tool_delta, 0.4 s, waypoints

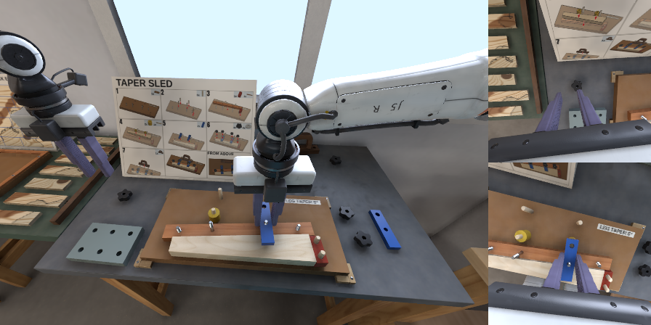R 47 368 218, 0 100 0, 100 0 2, 25. L -365 328 328, 0 100 0, 100 0 2, 35. Base. Camera 441, 0 67 74, 100 0 0

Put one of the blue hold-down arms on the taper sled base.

R499500511500500500475 L500500500500500500500
